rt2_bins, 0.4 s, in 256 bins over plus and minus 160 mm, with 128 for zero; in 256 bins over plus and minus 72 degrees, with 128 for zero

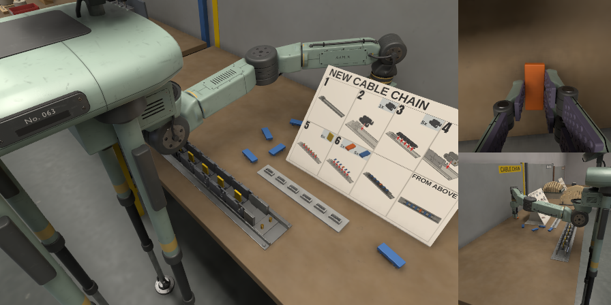R 834 -276 37, 0 0 -100, 12 99 0, 21. Base. Camera -38 -584 643, 47 57 -67, 74 -67 -4

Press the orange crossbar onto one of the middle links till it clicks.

0 122 141 169 128 128 128 255 128 128 128
